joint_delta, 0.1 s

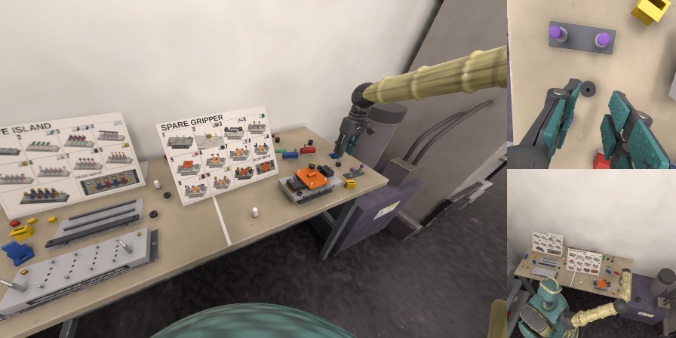R joints 143 37 21 92 -47 -65 5, 784 -396 95, 0 0 -100, -26 97 0, 35. Torso joints 502. Base. Camera 137 0 502, 78 1 -63, 1 -100 0

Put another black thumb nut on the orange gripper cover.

R497509507497490498445500
